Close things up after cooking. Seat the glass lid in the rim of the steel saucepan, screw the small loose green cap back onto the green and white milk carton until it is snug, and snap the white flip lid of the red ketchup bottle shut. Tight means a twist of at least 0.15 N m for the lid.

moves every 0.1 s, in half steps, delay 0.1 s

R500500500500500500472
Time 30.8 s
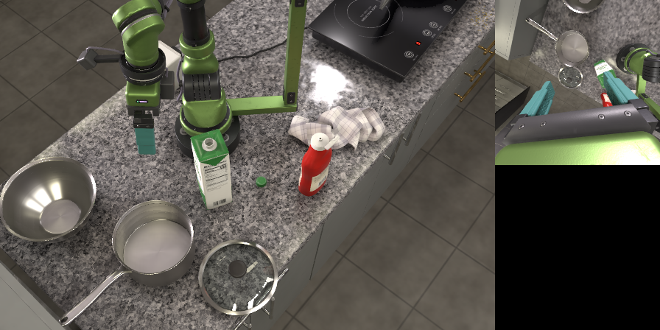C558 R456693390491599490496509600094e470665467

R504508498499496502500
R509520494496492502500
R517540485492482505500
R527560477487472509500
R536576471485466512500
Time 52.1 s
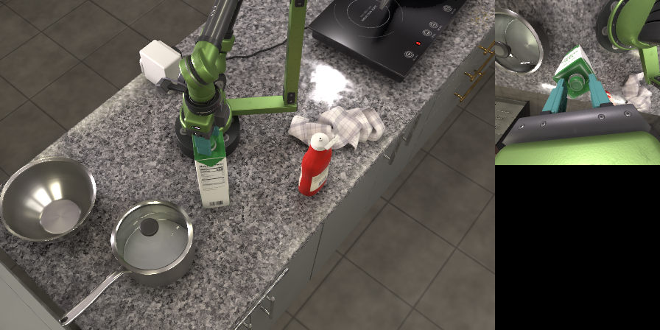C558 R478739415500600500528500596042e500675489

R500486500501490498500
R504472500502476497500
R516464498503456492500
R527464498504438486460
R542476498504424483460
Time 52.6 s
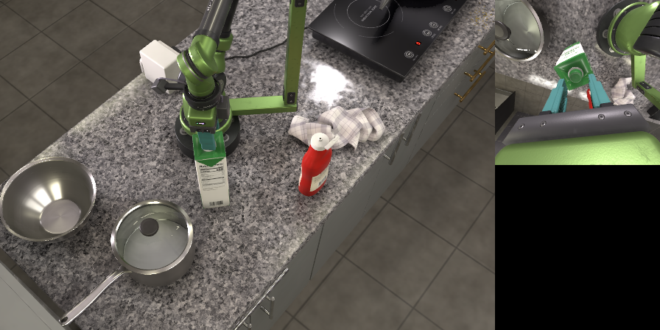C558 R480733414505600502504498600042e497674489

R553490499502418482460
R558498499500414478460
R560500499496414476500
R560502499495416475500
R560502499493416474500
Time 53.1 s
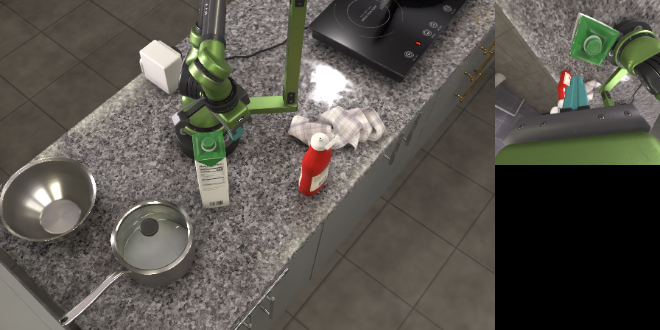C558 R495731414518598511433504574000e486670486

R559500497490418472500
R559500497487418468500
R559500497486418467500
R560500499483420468500
R560500499480422465500
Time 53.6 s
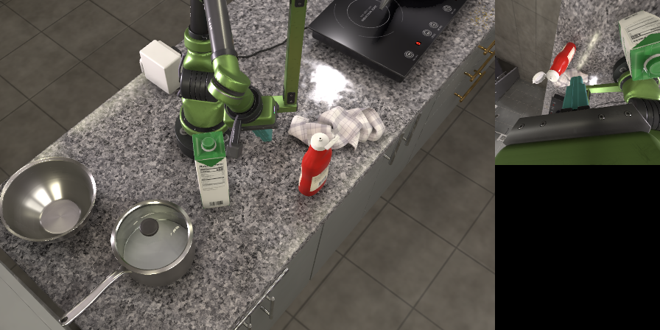C558 R511731414532592521405532505000e478667478

R559500497476422463500
R559500497474422462500
R560498499473424461500
R559500497471426460500
R559500497469428459500
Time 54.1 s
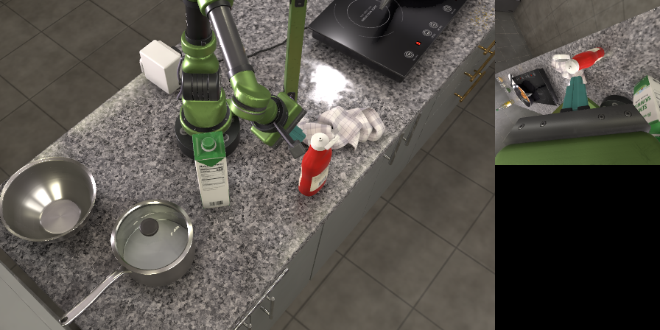C558 R529731413546584530449552431000e475665467

R559498497466430457500
R558498499464432456500
R558498499463434455500
R559498497461436453500
R556498498461440453500
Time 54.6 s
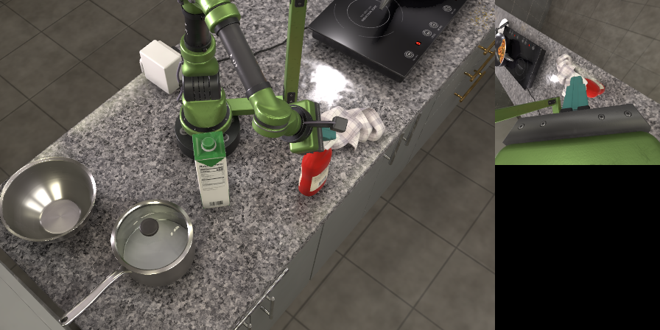C558 R543731413557574536514534407000e475664458

R552498498463446457500
R537500498471460467500
R523500501482474479500
R510500499490488489500
hold
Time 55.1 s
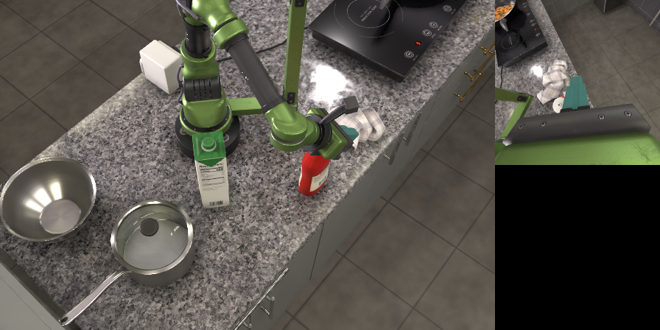C558 R553730413563566542555501416000e477665449

hold
R500514500
R499530502
R494540506
R490538508
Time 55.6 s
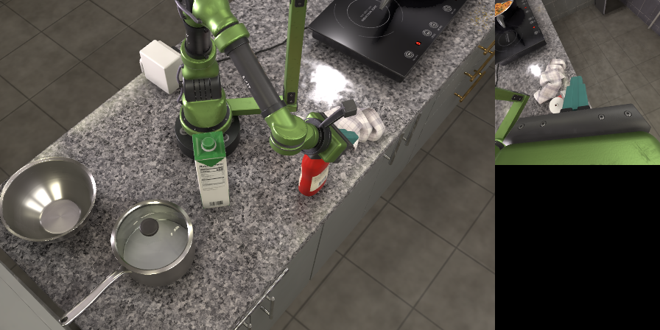C558 R553734413563566541555500416000e477665448

R485524512
R481504514
R481490514
R480486516
R479490518
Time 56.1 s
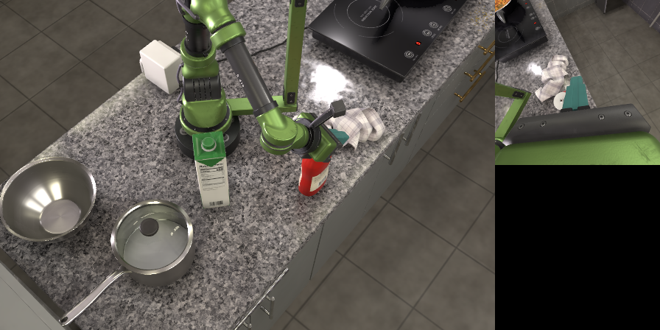C558 R549737416563566541554500416000e476665451

R478496519
R478502519
R479508518
R480514516
R483518515
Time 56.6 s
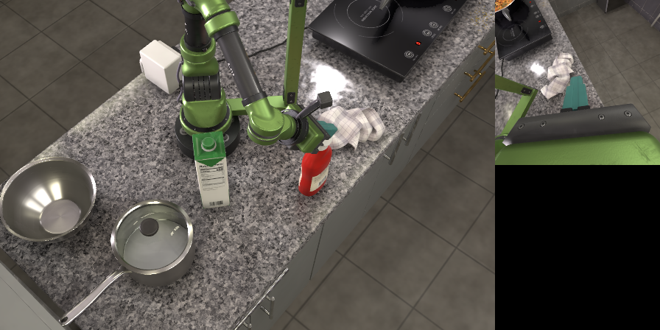C558 R543738421563566541554500416000e475664458

R487522513
R490522508
R495518504
R499512502
R499508502
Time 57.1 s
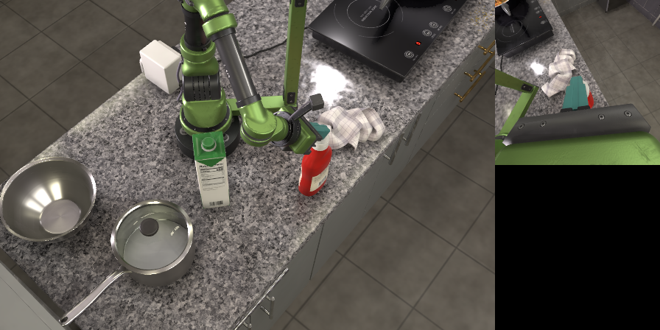C558 R541742423564565541554499416000e475664460

hold
hold
R499498502
R497484501501500503540
R495456497500500500540
R490434493500500500540
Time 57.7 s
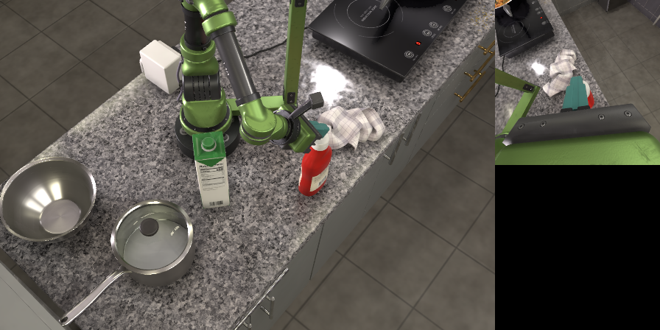C558 R540740423563566541554500416000e475664460

R483424489500500500540
R482426488500500500540
R485442490500500500540
R491462492500500500540
R496482495500498500539
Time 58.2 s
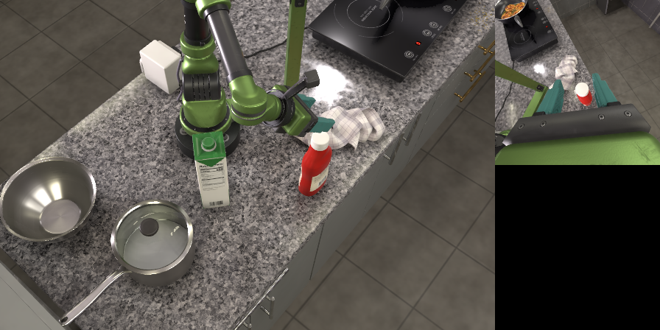C558 R536722421563566541554500416062e474665468

hold
hold
hold
hold
hold
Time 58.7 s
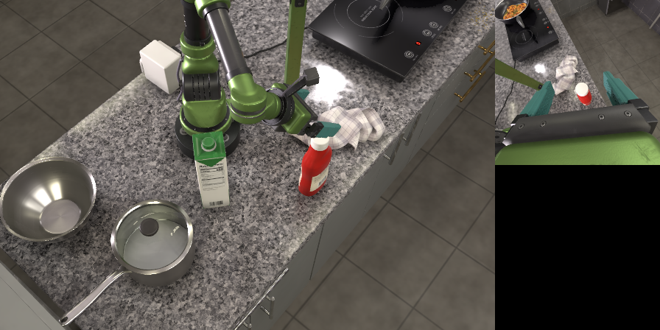C558 R536721420563566541555500416094e474665468

hold
hold
hold
hold
hold
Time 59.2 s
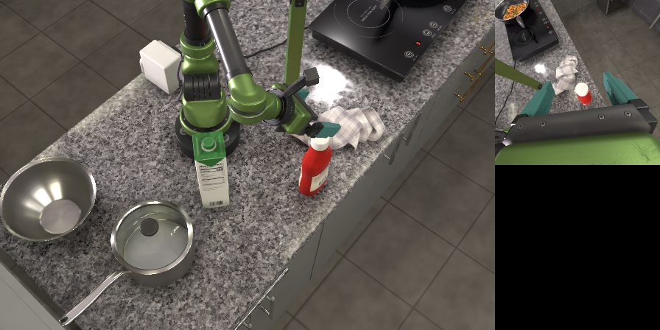C558 R536721420563566541555500416094e474665468

done
